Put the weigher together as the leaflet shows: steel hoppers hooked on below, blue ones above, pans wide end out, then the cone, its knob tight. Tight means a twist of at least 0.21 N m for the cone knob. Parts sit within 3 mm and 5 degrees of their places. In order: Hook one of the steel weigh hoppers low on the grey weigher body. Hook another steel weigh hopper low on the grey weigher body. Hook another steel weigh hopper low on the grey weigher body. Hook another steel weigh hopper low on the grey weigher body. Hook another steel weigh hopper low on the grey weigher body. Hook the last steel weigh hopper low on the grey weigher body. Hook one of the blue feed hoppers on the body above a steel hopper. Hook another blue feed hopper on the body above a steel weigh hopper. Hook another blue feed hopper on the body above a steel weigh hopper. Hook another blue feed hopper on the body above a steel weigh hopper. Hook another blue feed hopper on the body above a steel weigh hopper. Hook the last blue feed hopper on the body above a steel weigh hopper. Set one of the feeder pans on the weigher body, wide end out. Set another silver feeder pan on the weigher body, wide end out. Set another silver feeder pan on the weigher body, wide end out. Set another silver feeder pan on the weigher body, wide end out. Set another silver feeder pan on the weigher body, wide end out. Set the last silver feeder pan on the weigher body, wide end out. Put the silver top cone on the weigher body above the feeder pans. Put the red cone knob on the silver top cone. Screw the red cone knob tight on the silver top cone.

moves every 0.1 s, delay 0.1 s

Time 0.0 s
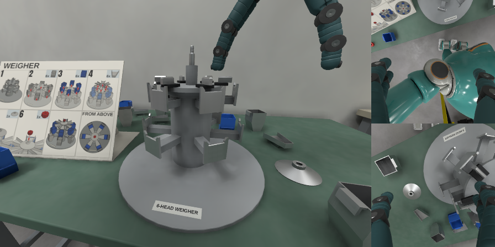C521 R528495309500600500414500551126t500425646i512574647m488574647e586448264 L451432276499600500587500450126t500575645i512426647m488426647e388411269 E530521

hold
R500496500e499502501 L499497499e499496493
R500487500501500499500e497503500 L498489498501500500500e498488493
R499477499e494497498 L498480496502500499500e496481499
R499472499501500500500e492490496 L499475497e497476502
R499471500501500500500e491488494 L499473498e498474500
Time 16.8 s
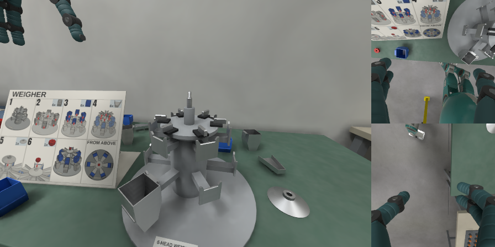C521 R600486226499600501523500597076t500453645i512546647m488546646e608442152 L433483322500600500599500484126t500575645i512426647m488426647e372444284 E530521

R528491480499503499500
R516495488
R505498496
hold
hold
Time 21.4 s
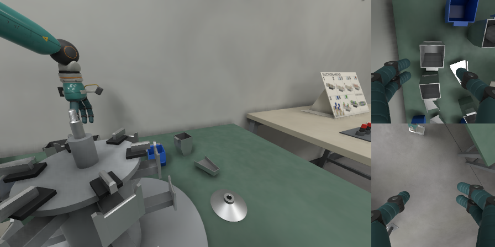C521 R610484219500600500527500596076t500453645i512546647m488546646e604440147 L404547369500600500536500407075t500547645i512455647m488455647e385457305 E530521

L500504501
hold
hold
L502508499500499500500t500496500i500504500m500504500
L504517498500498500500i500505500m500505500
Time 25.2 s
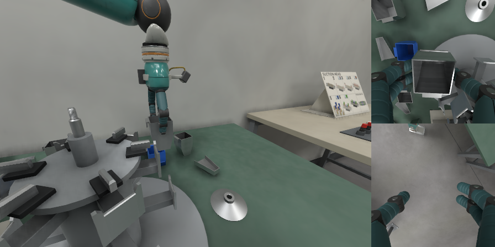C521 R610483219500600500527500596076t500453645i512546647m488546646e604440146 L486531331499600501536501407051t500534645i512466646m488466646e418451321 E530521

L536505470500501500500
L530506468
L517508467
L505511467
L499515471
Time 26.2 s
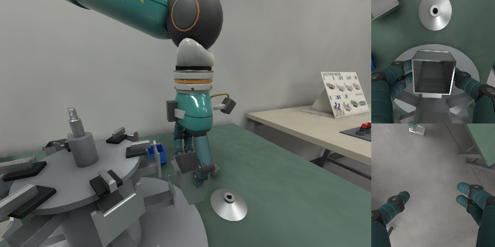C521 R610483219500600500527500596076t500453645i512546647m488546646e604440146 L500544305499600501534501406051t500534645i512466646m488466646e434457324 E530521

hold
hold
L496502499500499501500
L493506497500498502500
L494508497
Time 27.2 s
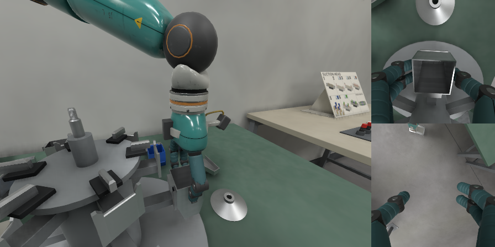C521 R610483219500600500527500596076t500453645i512546647m488546646e604440147 L498551304498600501536501407051t500534645i512466646m488466646e435461325 E530521

L500507499
L500505499
hold
L499500500
hold
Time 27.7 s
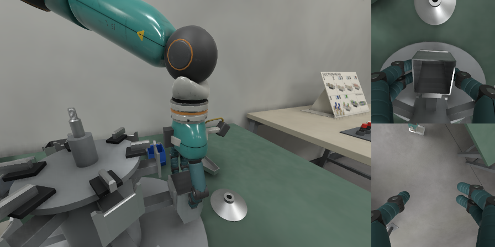C521 R610483219500600500527500596076t500453645i512546647m488546646e604440147 L498553304498600501536501407051t500534645i512467646m488466646e435462325 E530521

hold
Lt500491498i500507499m500507499
Lt500501500i500501500m500501500
Lt500502500i500499500m500499500
Lt500502500i500497500m500497500
Lt500503500i500496500m500496500
Lt500507500i500492500m500492500
Lt500510500i500490500m500490500
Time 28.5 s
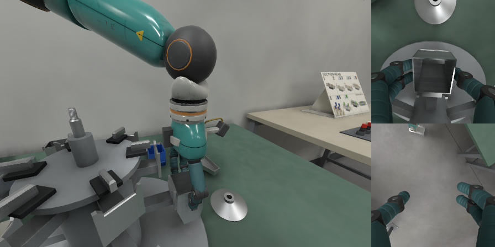C521 R610483219500600500527500596076t500453645i512546647m488546646e604440147 L498553304498600501536501407058t500538645i512463647m488463646e435462325 E530521

L501497500
L501486500
L500473502
L499467508e493478496
L500468517
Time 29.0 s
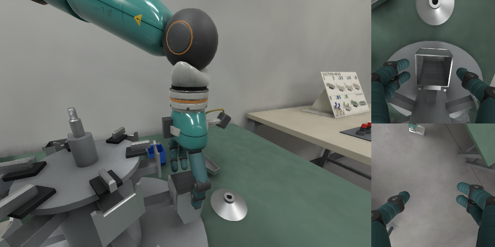C521 R610483219500600500527500596076t500453645i512546647m488546646e604440147 L498545304498600501536501407076t500547645i512454647m488454646e433456324 E530521

L499478532499499501500
L498488546499498501500
L497497556500495500500
L497502560501493499500
L497505559501493499500
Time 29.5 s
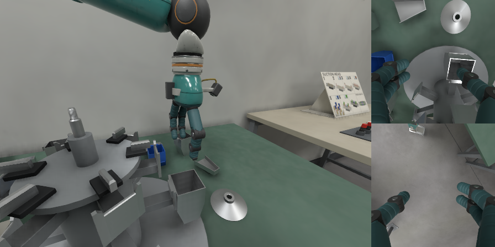C521 R610483219500600500527500596076t500453645i512546647m488546646e604440147 L497537327498600499541500409076t500547645i512454647m488454646e428455323 E530521

L497508557501493500500e507508502
L498509554501493500500
L498510550501493500500
L498511545501494499500
L497512541501495499500
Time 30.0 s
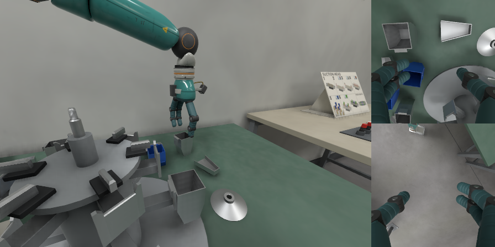C521 R610483219500600500527500596076t500453645i512546647m488546646e604440147 L496541356499600499552500415076t500547645i512454647m488454646e434462325 E530521

L497512537501496500500
L498513533501497500500
L499516525501498500500
L499519518
L499512509
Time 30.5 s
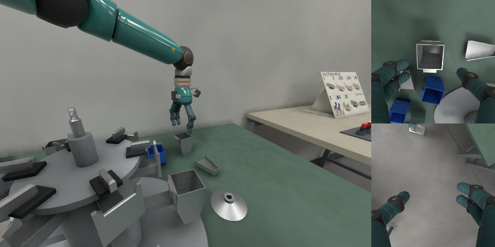C521 R610483219500600500527500596076t500453645i512546647m488546646e604440147 L495549374500600499557499418076t500547645i512454647m488454646e444471325 E530521

L500504503
hold
hold
L502512498500499500500t500495500i500504500m500504500
L503523496501498500500i500505500m500505500
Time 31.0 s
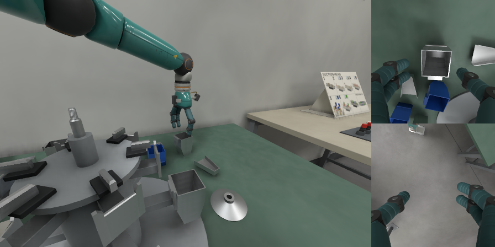C521 R610483219500600500527500596076t500453645i512546647m488546646e604440147 L495552375500600500558500418076t500547645i512454647m488454646e445473325 E530521

L503528496t500495500i500505500m500505500
L501523499t500495500i500505500m500505500
L500515500t500495500i500505500m500505500
Lt500495500i500505500m500505500
Lt500495500i500505500m500505500
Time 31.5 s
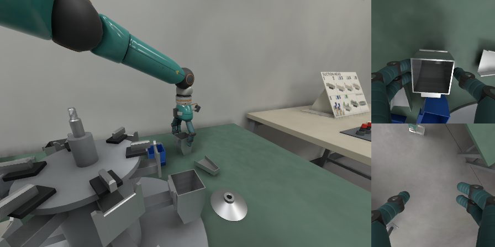C521 R610483219500600500527500596076t500453645i512546647m488546646e604440146 L496563374500600500559500419060t500539645i512462647m488462646e447479324 E530521

Lt500495500i500505500m500505500
Lt500495500i500505500m500505500
Lt500499500i500501500m500501500
Lt500493499i500505499m500505499
Lt500486497i500510498m500510498
Lt500482495i500514497m500514497
Lt500483496
L500497500t500482496i500515498m500515498
L500487499
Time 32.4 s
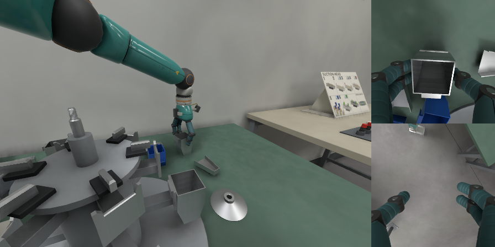C521 R610483219500600500527500596076t500453645i512546647m488546646e604440147 L496563374500600500559500419051t500533645i512466646m488466646e447479324 E530521

L500475497500501500500
L499468490500507499500
L497466481499514499500
L496464475499522500500e475470500
L496464472499527500500e476471498
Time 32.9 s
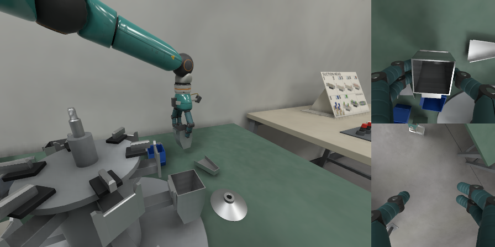C521 R610483219500600500527500596076t500453645i512546647m488546646e604440146 L495549368500600500546500411051t500534645i512466647m488466647e436466325 E530521

L495466471499527500500
L495469472499523500500
L495471474499514500500
L496475478499505500500
L498484486
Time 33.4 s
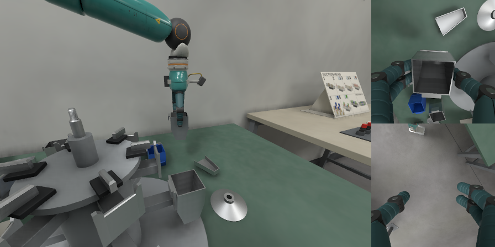C521 R610483219500600500527500596076t500453645i512546647m488546646e604440147 L492532353501600500509500400051t500534645i512466647m488466647e425455323 E530521

hold
L500500500
hold
hold
B496503500
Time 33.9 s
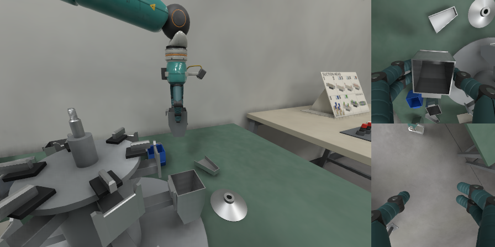C521 R610483219500600500527500596076t500453645i512546647m488546646e604440146 L492529351501600499509499400051t500534645i512466647m488466647e424455323 E530521

B488509500
B480516500
B473522500
B468526501
B463530501
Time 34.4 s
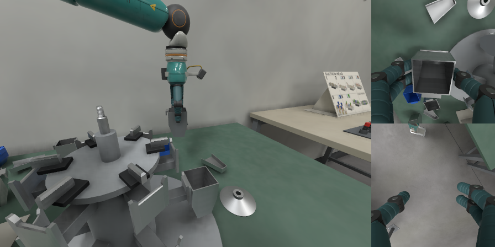C521 R610483219500600500527500596076t500453645i512546647m488546646e602440146 L492529351500600499509499400051t500534645i512466647m488466647e422455322 E530521

B460533500
B459534500
B459534500
B460532500
B463530500
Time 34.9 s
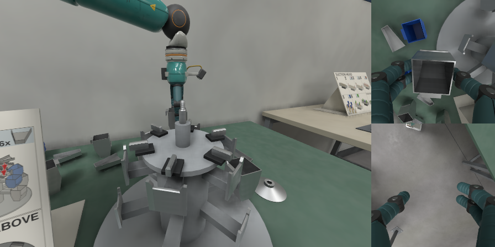C521 R610483219500600500527500596076t500453645i512546647m488546646e602440145 L492529351501600499509499400051t500534645i512466647m488466647e422455322 E530521

B468526500
B474521500
B481515500
B489509500
hold
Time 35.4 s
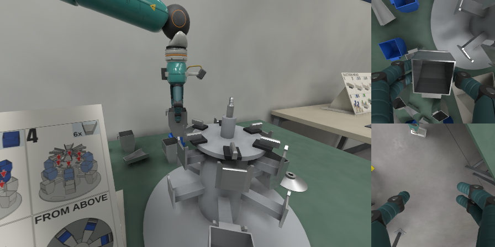C521 R610483219500600500527500596076t500453645i512546647m488546646e605440146 L492529351501600499509499400051t500534645i512466647m488466647e425455323 E530521

hold
hold
hold
hold
hold
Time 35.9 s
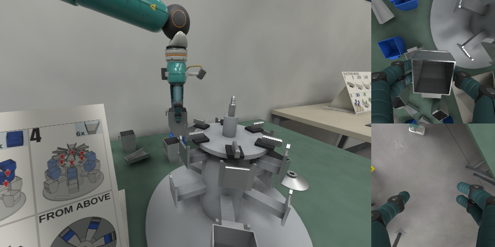C521 R610483219500600500527500596076t500453645i512546647m488546646e604440146 L492529351501600499509499400051t500534645i512466647m488466647e424455323 E530521

hold
hold
hold
hold
L505487498
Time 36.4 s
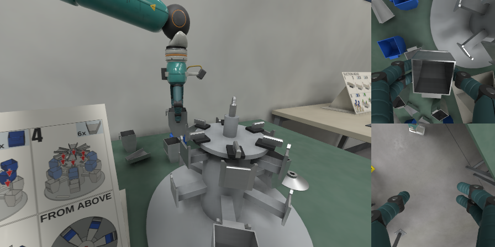C521 R610483219500600500527500596076t500453645i512546647m488546646e604440146 L492529351501600499509499400051t500534645i512466647m488466647e424455323 E530521

L512474496
L520466493
L524466491
L530463490500502500500
L534461487500504500500
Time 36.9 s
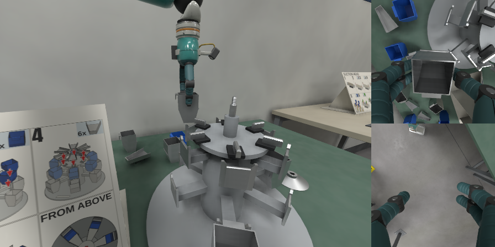C521 R610483219500600500527500596076t500453645i512546647m488546646e604440146 L503512347501600499508499400051t500534645i512466647m488466647e432448322 E530521

L540462482500507500500
L545466475500509500500e538483494
L548475467501512500500e540485492
L548485461501513500500e541491491
L547495457501514500500e540497490
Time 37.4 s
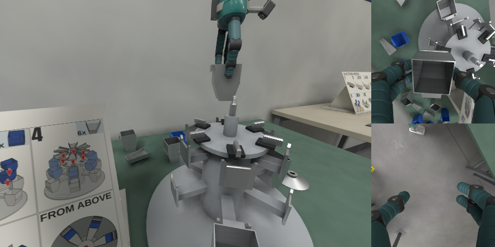C521 R610483219500600500527500596076t500453645i512546647m488546646e604440147 L527497332500600500489500401051t500534645i512466647m488466647e453441319 E530521

L545505455500515500500e539501489
L542512454500515499500e538504489
L540516453501515499500e537506488
L536520453501515500500e536509486
L533524454500515500500e534511485
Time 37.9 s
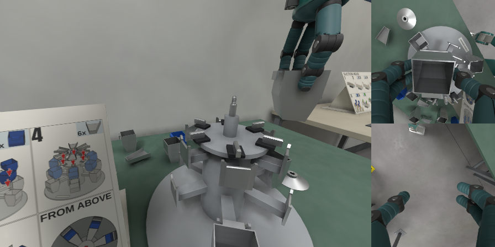C521 R610483219500600500527500596076t500453645i512546647m488546646e604440147 L549504306500600501461501408051t500534645i512466647m488466647e475444312 E530521

L525529458500513499500
L516536463500512499500
L503537474500511499500
L492539483500509499500
L486538490500507500500
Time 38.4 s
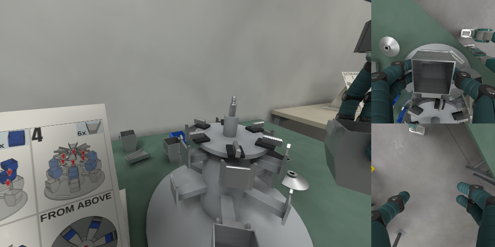C521 R610483219500600500527500596076t500453645i512546647m488546646e604440147 L555524289502600501442502419051t500534645i512466647m488466647e483453309 E530521

L485536494500506500500
L487532496500505500500
L490530497500504500500
L493526498
L496522499
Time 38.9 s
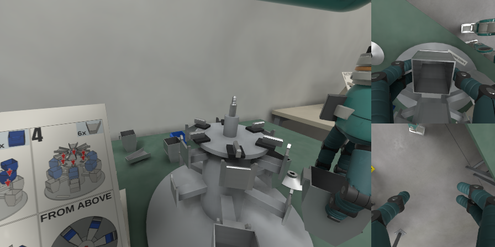C521 R610483219500600500527500596076t500453645i512546647m488546646e604440146 L549541287502600502435502424051t500534645i512466647m488466647e481462312 E530521

L498513500
hold
hold
hold
L498502501500499500500
L497505503500498500500
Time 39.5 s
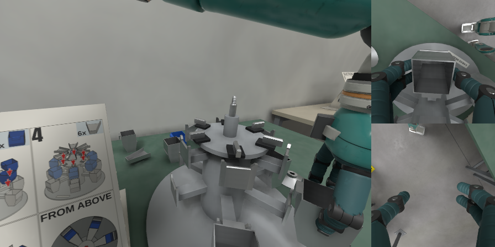C521 R610483219500600500527500596076t500453645i512546647m488546646e604440147 L548545287502600502436502423051t500534645i512466647m488466647e481464312 E530521

L497507503
L498507502
L499507500
L500508500
L500508500
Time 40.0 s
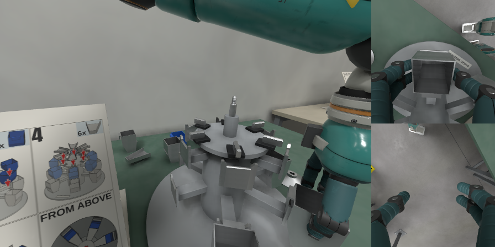C521 R610483219500600500527500596076t500453645i512546647m488546646e604440147 L548550288502600502437502422051t500534645i512466647m488466647e481467313 E530521

L500508500
L500507500
L500505499
hold
L499500500
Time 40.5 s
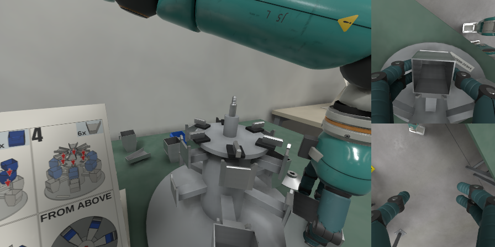C521 R610483219500600500527500596076t500453645i512546647m488546646e604440147 L548553288502600502437502422051t500534645i512466647m488466647e481469312 E530521

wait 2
L500500500t500491499i500508499m500508499
Lt500501500i500501500m500501500
Lt500501500i500498500m500498500
Lt500502500i500497500m500497500
Lt500503500i500496500m500496500
Lt500508500i500493500m500493500
Lt500511500i500491500m500491500
L500498500
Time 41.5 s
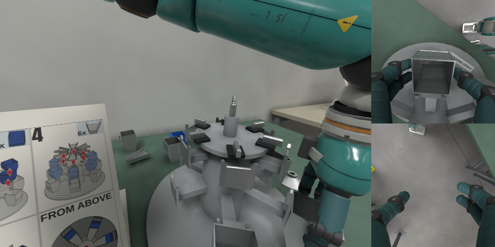C521 R610483219500600500527500596076t500453645i512546647m488546646e604440147 L548553288502600502437502422067t500542646i512458647m488458647e481469312 E530521

L500487500
L500473500e497481501
L500463501e496475501
L499459502e493474501
L496454504
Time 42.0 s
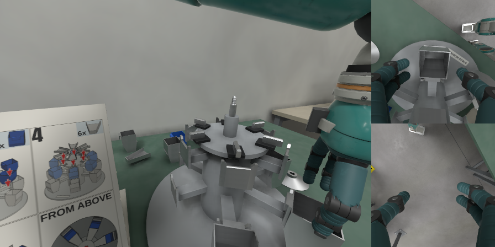C521 R610483219500600500527500596076t500453645i512546647m488546646e604440147 L547539288502600502437503423076t500547646i512454647m488454647e479459313 E530521

L492449508
L484450514499497501500
L476452523499494500500
L466463531500491500500
L457477537500488501500
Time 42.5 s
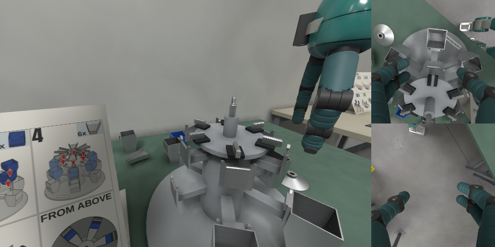C521 R610483219500600500527500596076t500453645i512546647m488546646e604440147 L536513298502600502443503418076t500547646i512454647m488454647e463446317 E530521

L453489540500486501500e449491510
L451498541499485501500e448496508
L451505540499484501500e449502506
L450510540500483501500e451505503
L451512540500483500500e453506500
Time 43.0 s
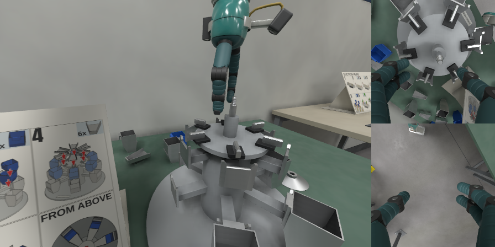C521 R610483219500600500527500596076t500453645i512546647m488546646e604440146 L510512320501600501470501405076t500547646i512454647m488454647e435445321 E530521

L451514539500482500500e456506497
L451517538500482501500e459507495
L452515538500482501500
L452517538500482501500
L451518538500482500500
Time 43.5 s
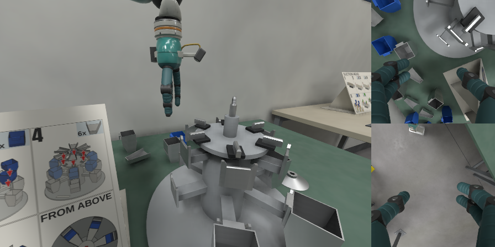C521 R610483219500600500527500596076t500453645i512546647m488546646e604440147 L483521342500600501504501400076t500547646i512454647m488454647e413449319 E530521

L451518538500483500500
L451519538500483500500
L454519537501484501500e486506495
L456518535501486501500e490505496
L459517532500488500500e493507498
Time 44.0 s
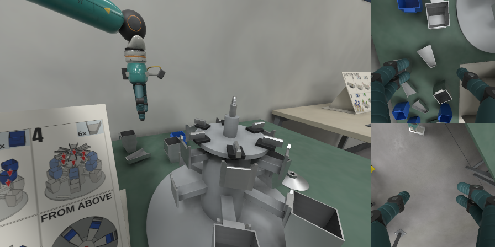C521 R610483219500600500527500596076t500453645i512546647m488546646e604440146 L458531362500600500534500406076t500547646i512454647m488454647e403453315 E530521

L462519530500489500500
L466520527501491500500
L470519524501492500500
L474521521500494501500
L479523517500496501500
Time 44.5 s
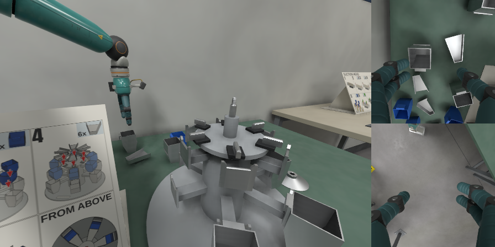C521 R610483219500600500527500596076t500453645i512546647m488546646e604440146 L440542377500600499549499413076t500547646i512454647m488454647e402460317 E530521

L485525512
L491524508
L496516504
hold
hold
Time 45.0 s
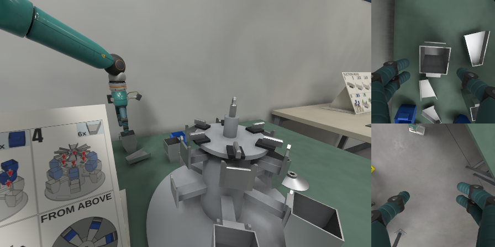C521 R610483219500600500527500596076t500453645i512546647m488546646e604440146 L435552381500600500551500414076t500547646i512454647m488454647e405466318 E530521

hold
hold
L504511500t500495500i500504500m500504500
L507522501501501500500
L505527501t500495500m500505500
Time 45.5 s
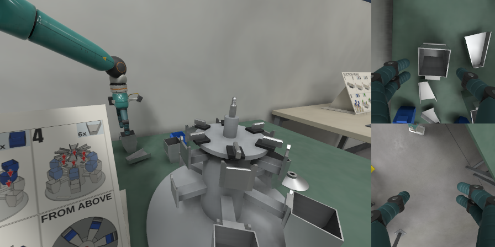C521 R610483219500600500527500596076t500453645i512546647m488546646e604440147 L437557381500600500550500414070t500544646i512457647m488457647e406469319 E530521

L501524501t500495500i500505500m500505500
L500515500t500495500m500505500
Lt500495500i500505500m500505500
L500500500500500500500t500495500i500505500m500505500
Lt500495500i500505500m500505500
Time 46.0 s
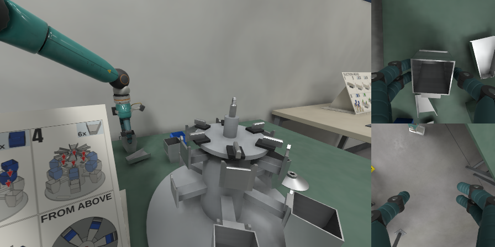C521 R610483219500600500527500596076t500453645i512546647m488546646e604440146 L437563381500600501550500414057t500537646i512463647m488463647e408473320 E530521

Lt500495500i500505500m500505500
Lt500499500i500501500m500500499
Lt500494499i500505499m500505499
Lt500487497i500510498m500511498
Lt500482495i500515497m500515497
hold
L500497500t500482495i500515497m500515497
L502486500
L504473500
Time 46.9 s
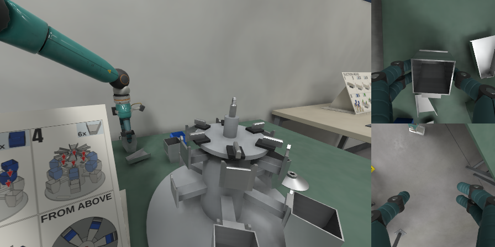C521 R610483219500600500527500596076t500453645i512546647m488546646e604440146 L437563381500600500550500414051t500533645i512466647m488466646e408471320 E530521

L512465498e498478499
L521464495500499500500
L533466492500496500500
L542470490500492500500
L552475487500487500500
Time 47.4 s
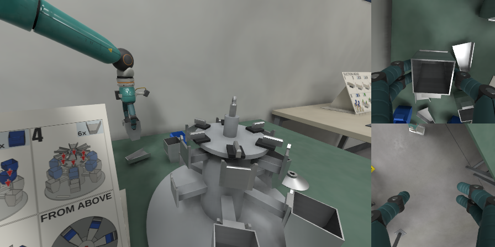C521 R610483219500600500527500596076t500453645i512546647m488546646e604440146 L448545378500600501554501416051t500533645i512466647m488466646e409461320 E530521

L558479486500482500500
L560483485500480500500
L562486485500479500500e538492508
L562490486500478500500e542494506
L561494487500478499500e544498505
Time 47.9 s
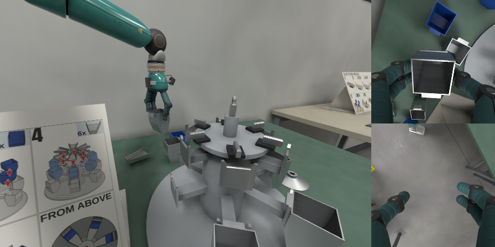C521 R610483219500600500527500596076t500453645i512546647m488546646e604440147 L480535370499600500580501440051t500533645i512466647m488466646e428457324 E530521

L557497487501480499500
L553502486501482500500
L548503486500484500500
L544504483500486500500
L538505481501488500500
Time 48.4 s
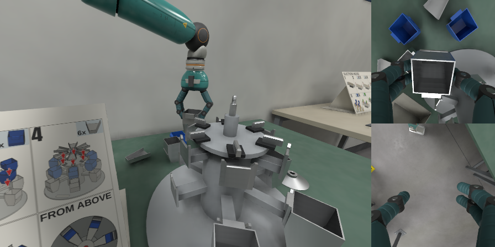C521 R610483219500600500527500596076t500453645i512546647m488546646e604440147 L510535362498600500596502471051t500533645i512466647m488466646e451459324 E530521

L533506479501491500500
L527509479500495499500
L522512481500498499500
L514516487
L508518492
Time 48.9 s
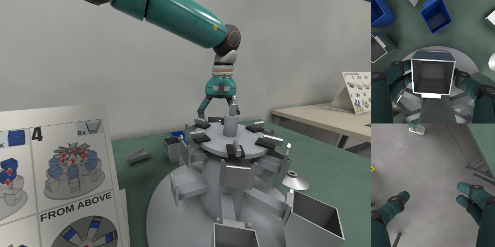C521 R610483219500600500527500596076t500453645i512546647m488546646e604440147 L525540351498600500598502482051t500533645i512466647m488466646e461462322 E530521

L503511497
L501503499
hold
hold
L500503496499499500500
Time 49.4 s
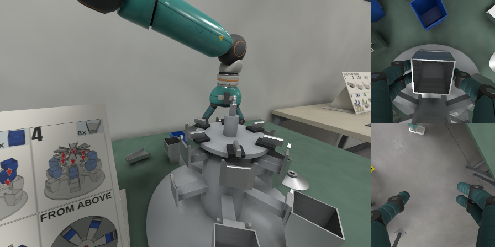C521 R610483219500600500527500596076t500453645i512546647m488546646e604440147 L527545350498600500598502482051t500533645i512466647m488466646e462464322 E530521

L500507493498498500500
L501508494
L501507497
L500507499
L500509499
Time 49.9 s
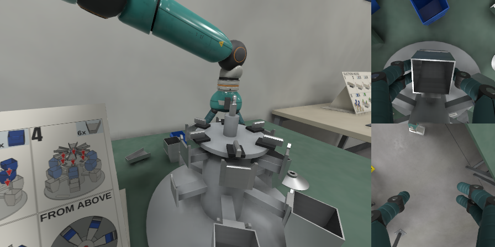C521 R610483219500600500527500596076t500453645i512546647m488546646e604440146 L527549348498600499599501484051t500533645i512466647m488466646e462467321 E530521

L500509499
L499508499
L500507499
L500505499
L500502499
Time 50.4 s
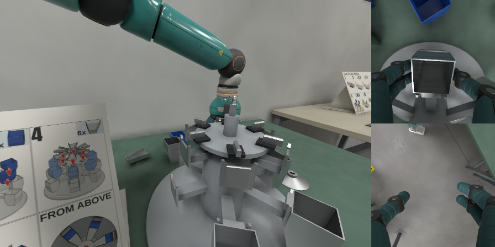C521 R610483219500600500527500596076t500453645i512546647m488546646e604440146 L527553348498600499599501484051t500533645i512466647m488466646e463469321 E530521

hold
hold
Lt500491498i500508499m500508499
Lt500501500i500501500m500501500
Lt500501500i500498500m500498500
Lt500502500i500497500m500497500
